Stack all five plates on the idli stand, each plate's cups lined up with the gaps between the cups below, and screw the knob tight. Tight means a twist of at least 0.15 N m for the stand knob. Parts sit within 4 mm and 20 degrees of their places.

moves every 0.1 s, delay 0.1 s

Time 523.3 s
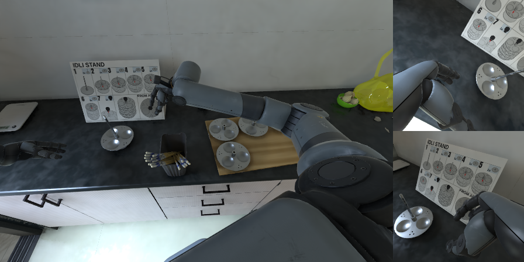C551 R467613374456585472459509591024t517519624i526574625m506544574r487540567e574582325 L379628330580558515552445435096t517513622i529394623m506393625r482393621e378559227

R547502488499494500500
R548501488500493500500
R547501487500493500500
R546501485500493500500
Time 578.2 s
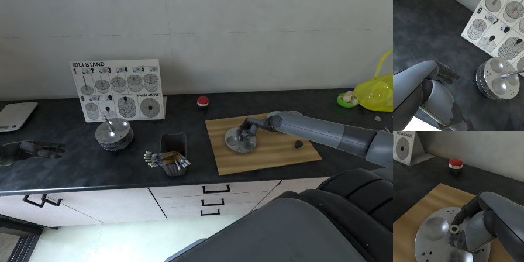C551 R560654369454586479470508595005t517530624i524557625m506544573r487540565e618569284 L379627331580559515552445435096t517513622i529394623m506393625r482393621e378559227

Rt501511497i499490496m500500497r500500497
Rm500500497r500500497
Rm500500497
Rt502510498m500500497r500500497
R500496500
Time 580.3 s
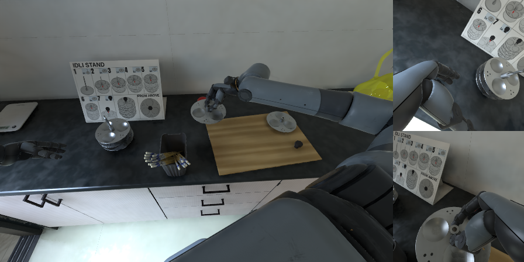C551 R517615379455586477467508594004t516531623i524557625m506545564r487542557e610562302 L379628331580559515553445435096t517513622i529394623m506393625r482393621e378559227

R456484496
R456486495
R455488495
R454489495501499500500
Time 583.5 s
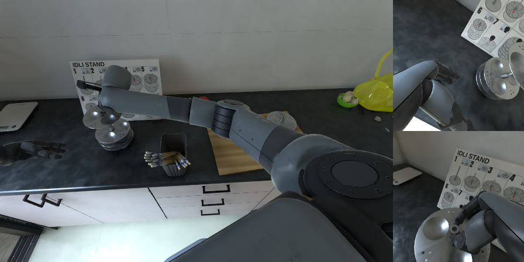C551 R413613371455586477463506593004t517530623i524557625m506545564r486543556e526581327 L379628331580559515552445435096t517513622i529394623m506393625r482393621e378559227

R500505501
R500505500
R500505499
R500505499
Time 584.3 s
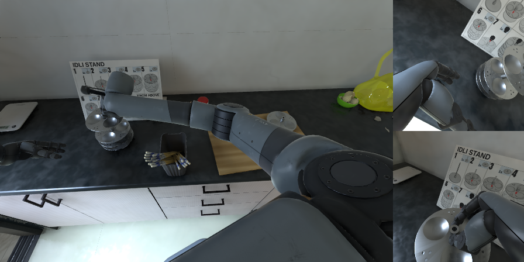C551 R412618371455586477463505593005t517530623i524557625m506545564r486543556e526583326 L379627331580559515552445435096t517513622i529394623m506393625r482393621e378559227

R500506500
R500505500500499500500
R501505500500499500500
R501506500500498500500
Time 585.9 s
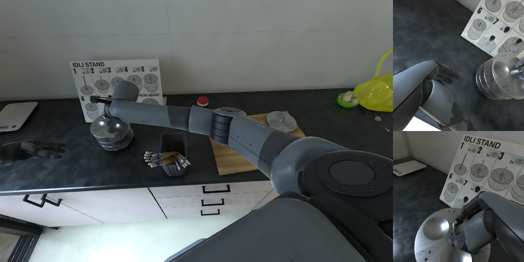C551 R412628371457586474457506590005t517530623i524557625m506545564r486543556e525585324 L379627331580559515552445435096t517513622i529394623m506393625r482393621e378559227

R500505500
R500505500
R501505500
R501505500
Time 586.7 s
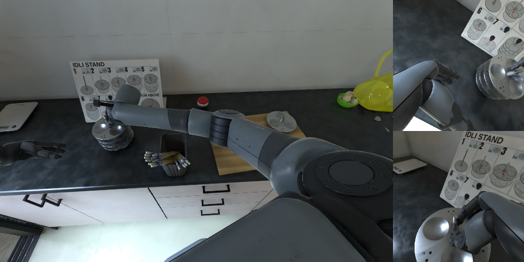C551 R412631371457586473456506590004t516530623i524557625m506545564r486543556e524586324 L379627331580559515552445435096t517513622i529394623m506393625r482393621e378559227

hold
hold
hold
hold
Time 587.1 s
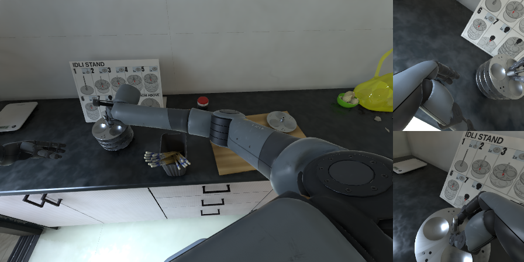C551 R412631371457586473456506590005t516530623i524557625m506545564r486543556e524586323 L379627331580559515552445435096t517513622i529394623m506393625r482393621e378559227

Rt502509498i499491497
R501500500t501504499i500496498
Rt500499500i500501500
hold
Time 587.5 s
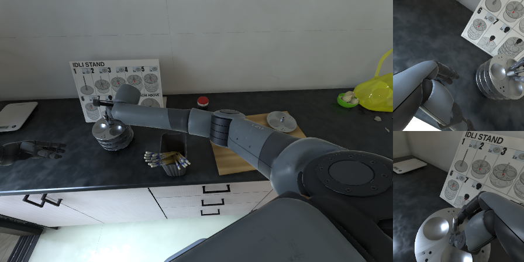C551 R413631371457586473456506590005t516530623i524558625m506545564r486543556e524586323 L379627331580559515552445435096t517513622i529394623m506393625r482393621e378559227

Rt500498500i500501500
Rt500498500i500502500
Rt500496500i500504500
Rt500491500i501512500m500499505r500498504
Rt500489500i501514500m500500506r500497506
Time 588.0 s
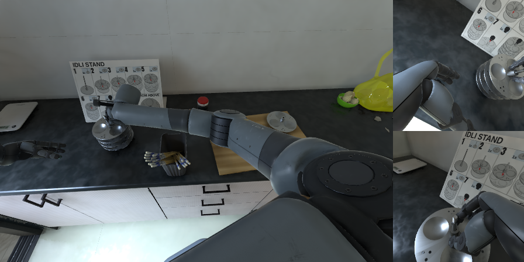C551 R413631371457586473456506590011t516526624i525562625m506545564r486543556e525586323 L379627331580559515552445435096t517513622i529394623m506393625r482393621e378559227

Rt501493500m500500506r500498507
Rt501498500m500500506r500499506
Rm500499505r500500504
Rr500500503
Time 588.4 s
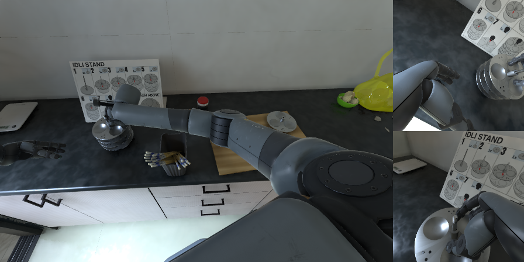C551 R413631371457586473456506590025t517518624i526574625m506544572r487540564e525586324 L379627331580559515552445435096t517513622i529394623m506393625r482393621e378559227

Rm500500502
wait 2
R505495503
R512490506
R521484509
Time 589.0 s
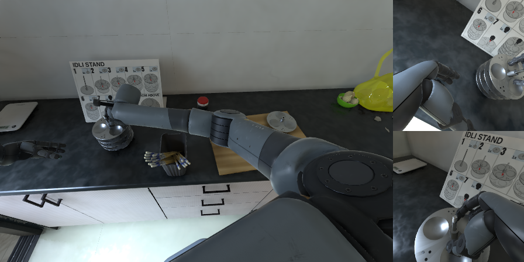C551 R413630372457586473456506590025t517518624i526574625m506544575r487540567e525586324 L379627331580559515552445435096t517513622i529394623m506393625r482393621e378559227

R528481510
R536481511500501500500
R543484510500503500500
R548487507500503500500e547500505
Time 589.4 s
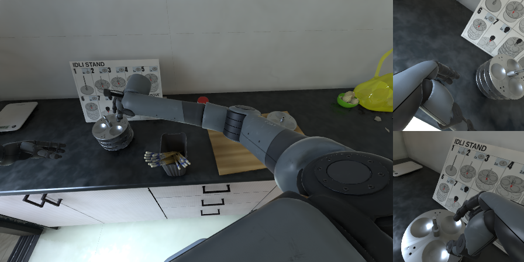C551 R425623376457586474457505590025t517518624i526575625m506544575r487540567e537586327 L379627331580558515552445435096t517513622i529394623m506393625r482393621e378559227

R553488504499503500500
R554491502499503500500
R554494503499504500500
R553498504499504500500
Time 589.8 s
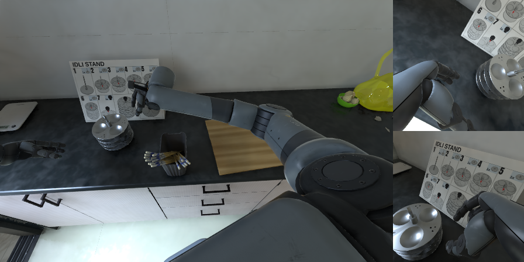C551 R447617378455586477462505592025t517518624i526575625m506544575r487540567e558586328 L379627331580558515552445435096t517513622i529394623m506393625r482393621e378559227

R552500506499505500500e544493489
R552501508500506500500
R552501509500507500500
R552502509499507500500
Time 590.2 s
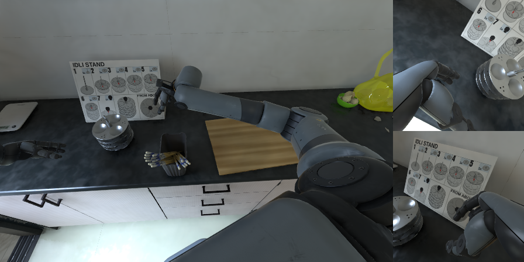C551 R469617380453586480469505595025t517518624i526575625m506544575r487540567e577584323 L379628331580559515552445435096t517513622i529394623m506393625r482393621e378559227

R553502510499507500500
R552503509499507499500
R551503508499507499500e532481483
R552504508500507500500
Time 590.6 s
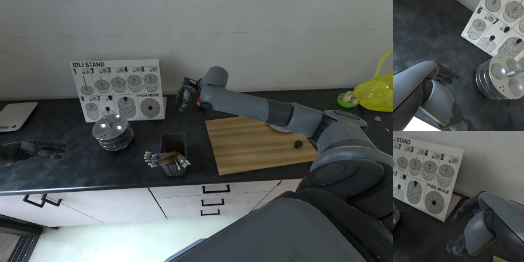C551 R492618384451586485480506598025t517518624i526575625m506544575r487540567e592580315 L379628331580558515552445435096t517513622i529394623m506393625r482393621e378559227

R551504508500507500500
R552505508500507500500
R552505508500507500500
R552506507499507500500
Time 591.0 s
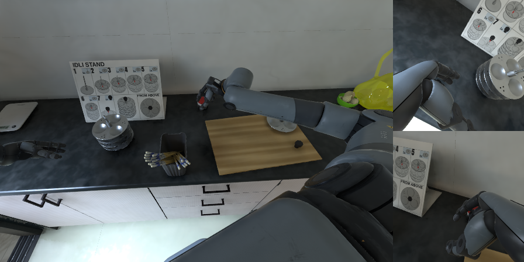C551 R514620388450586490490506599025t517518624i526575625m506544575r487540567e605571306 L379627331580558515552445435096t517513622i529394623m506393625r482393621e378559227

R552506506499507500500e517472484
R551506507500507500500
R550506508500506499500
R550506509500507499500
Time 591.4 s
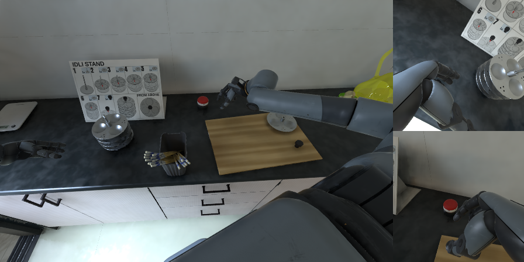C551 R536622390449586495501506600025t517518624i526575625m506544575r487540567e613559299 L379627331580559515552445435096t517513622i529394623m506393625r482393621e378559227

R550506509500507500500
R551506508500507500500
R550506507500507500500
R550508506499507500500
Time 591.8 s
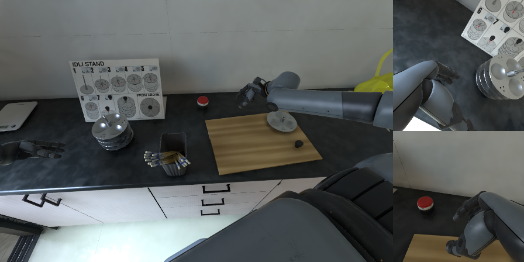C551 R558624394448586500511506599025t517518624i526575625m506544575r487540567e615550295 L379627331580559515552445435096t517513622i529394623m506393625r482393621e378559227

R550511505499507500500
R550514503500507499500
R550516502500507499500
R550517502500506500500
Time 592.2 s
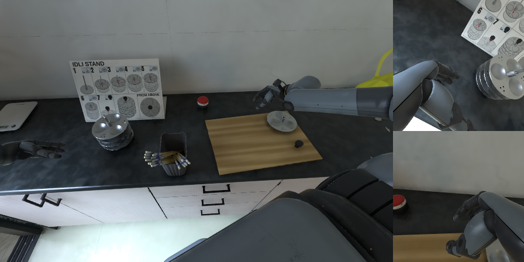C551 R579629396449586505521507598025t517518624i526575625m506544575r487540567e615544294 L379627331580559515552445435096t517513622i529394623m506393625r482393621e378559227

R550517502500506500500
R550518503500507500500
R550519502499507499500e504529493
R545518500499506499500
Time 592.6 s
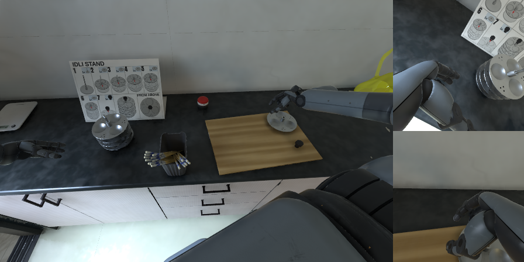C551 R601636397449585510530507595025t517518624i526575625m506544575r487540567e617551292 L379627331580559515552445435096t517513622i529394623m506393625r482393621e378559227

R537515499500505499500
R527513499500504500500
R518507500
R510504499500501500500
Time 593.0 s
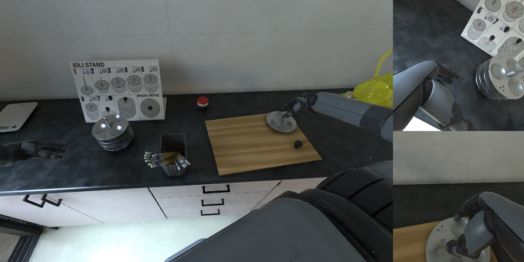C551 R617644397450586513537508593025t517518624i526575625m506544575r487540567e617563290 L379628331580559515552445435096t517513622i529394623m506393625r482393621e378559227

R503501500500501499500
hold
hold
hold
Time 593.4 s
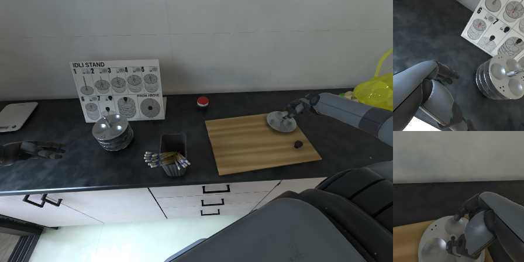C551 R619645397451586514538507592025t517518624i526575625m506544575r487540567e617564290 L379628331580559515552445435096t517513622i529394623m506393625r482393621e378559227

hold
R499505497
R498510495t500501500i500499500
R498511496
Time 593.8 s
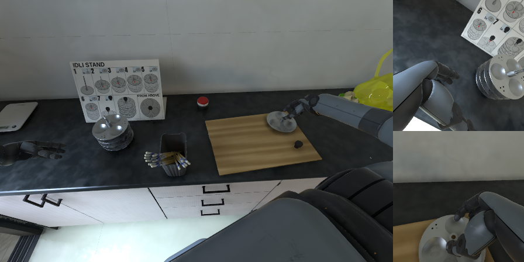C551 R619647396451586514538508592025t517518624i526574625m506544575r487540567e617565289 L379628331580559515552445435096t517513622i529394623m506393625r482393621e378559227

R499510498
R499510499
R500510500
R500509500
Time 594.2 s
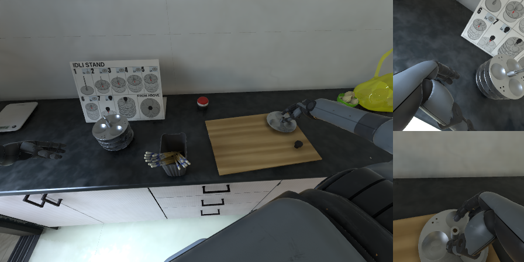C551 R618651395451586514538507592023t517519624i526574625m506544575r487540567e616568289 L379628331580559515552445435096t517513622i529394623m506393625r482393621e378559227

R499509500
R500506500
R500502500
hold
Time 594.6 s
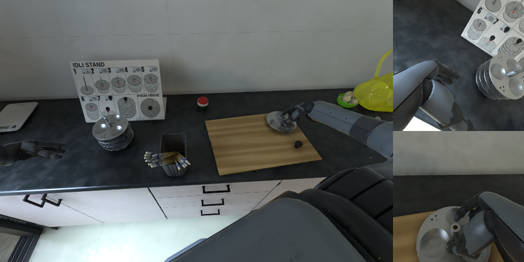C551 R618654395451586514538507592023t517519624i526574625m506544575r487540567e615571290 L379628331580559515552445435096t517513622i529394623m506393625r482393621e378559227

hold
R501499500
hold
R501500500
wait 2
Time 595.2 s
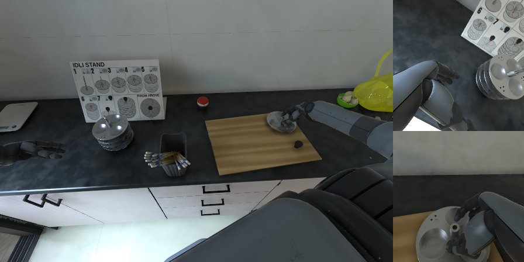C551 R619654395451586514538507592023t517519624i526574625m506544575r487540567e615571290 L379628331580559515552445435096t517513622i529394623m506393625r482393621e378559227

Rt500503500i500495500
Rt500505500i500493500
Ri500493500
Rt500504500i500493500
Rt500504500i500493500
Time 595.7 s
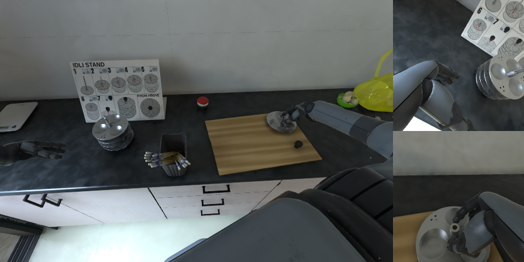C551 R619654395451586514538507592017t517523624i525567625m506544575r487540567e615571290 L379628331580559515552445435096t517513622i529394623m506393625r482393621e378559227

Rt500504500i500493500
Rt499505500i499493499
Rt500505500i500498499
Rt500505500
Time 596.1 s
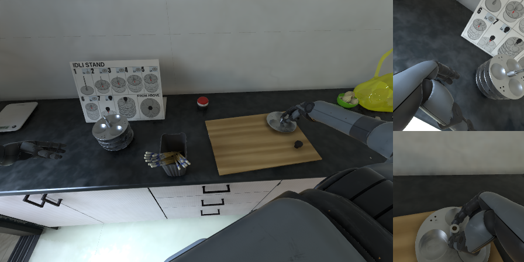C551 R619654395451586514538507592008t517527624i525560625m506544575r487540567e615571290 L379628331580559515552445435096t517513622i529394623m506393625r482393621e378559227

Rt501502499i500496499
Rt500504499i499491498m500500498r500500499
Rt501508497i499487496m500500497r500500497
Ri499489496
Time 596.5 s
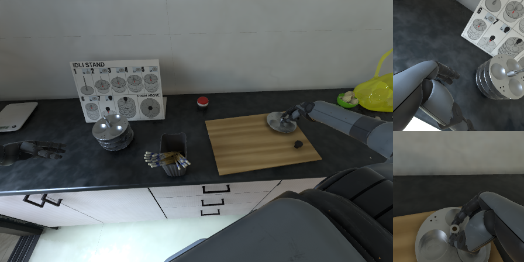C551 R619654395451586514538507592005t517529624i524558625m506544574r487540566e615571290 L379628331580559515552445435096t517513622i529394623m506393625r482393621e378559227

Rt501511497m500500497r500500497
Rm500500497r500500497
Rm500500497r500500497
Rt502510498m500500497r500500497
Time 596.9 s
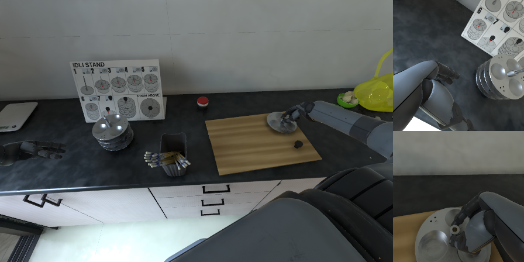C551 R619654395451586514538507592004t516529623i524556625m506544570r487540562e615571290 L379628331580559515552445435096t517513622i529394623m506393625r482393621e378559227

R500498500
R500491500m500500497r500501497
R500483500e504483500
R499478500t503510498m500500497
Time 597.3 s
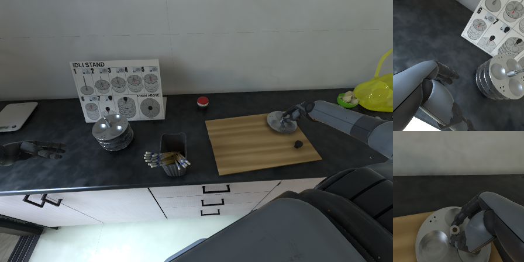C551 R619653395451586514538508592004t515529623i524556625m506544567r487540559e616570289 L379628330580559515552445435096t517513622i529394623m506393625r482393621e378559227

R499480500r500501499
R499488500
R499495500
hold
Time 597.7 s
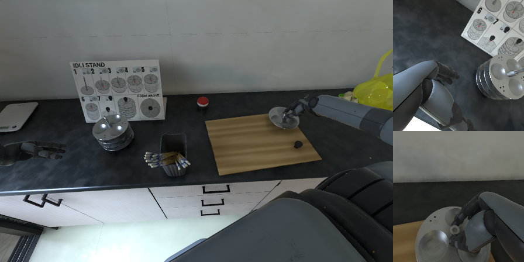C551 R618646396451586514538507592004t516529624i524556625m506544564r487542557e617563289 L379628331580559515552445435096t517513622i529394623m506393625r482393621e378560227

hold
R494496501500499501500
R487491501500497500500
R479486501500496500500
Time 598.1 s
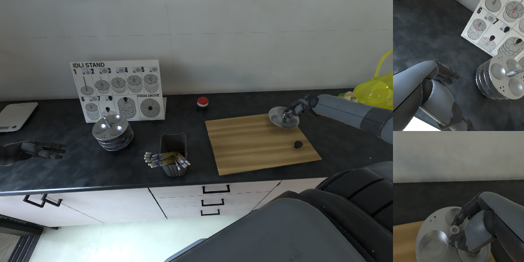C551 R617645396450586513538508592004t516529624i524556625m506544564r487542557e617563289 L379628330580559515552445435096t517513622i529394623m506393625r482393621e378559227

R471482502500495500500
R465478502500493500500
R461475501500492500500e497472507
R458476501500492500500
